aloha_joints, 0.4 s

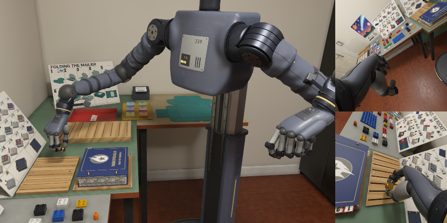R joints 5 51 -16 96 61 -55 -20, 478 -360 87, -7 -4 -100, 86 51 -8, 16, tips 16 33 123, 24 64 125, 6 64 125, -10 43 56, -22 42 51. L joints -47 34 73 135 93 -90 -33, 230 434 303, 0 0 -100, -88 48 0, 22, tips 16 -21 107, 17 -73 108, 6 -44 74, -10 -40 66, -21 -39 60. Torso joints 810. Base. Camera 823 685 631, -61 -71 -35, -76 65 2
[-0.817, 0.596, 1.273, 2.351, 1.615, -1.575, -0.582, 0.23, 0.016, -0.021, 0.107, 0.017, -0.073, 0.108, 0.006, -0.044, 0.074, -0.010, -0.040, 0.066, -0.021, -0.039, 0.060, 0.083, 0.897, -0.272, 1.672, 1.072, -0.967, -0.347, 0.17, 0.016, 0.033, 0.123, 0.024, 0.064, 0.125, 0.006, 0.064, 0.125, -0.010, 0.043, 0.056, -0.022, 0.042, 0.051, 0.810, 0.000, 0.000, 0.000]

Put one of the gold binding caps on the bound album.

[-0.817, 0.596, 1.273, 2.350, 1.615, -1.575, -0.582, 0.23, 0.016, -0.021, 0.107, 0.017, -0.073, 0.108, 0.006, -0.044, 0.074, -0.010, -0.040, 0.065, -0.021, -0.039, 0.060, 0.277, 0.863, -0.430, 1.611, 1.338, -1.160, -0.898, 0.01, 0.017, 0.052, 0.116, 0.022, 0.054, 0.122, 0.005, 0.053, 0.121, -0.010, 0.042, 0.056, -0.022, 0.042, 0.051, 0.810, 0.000, 0.000, 0.000]
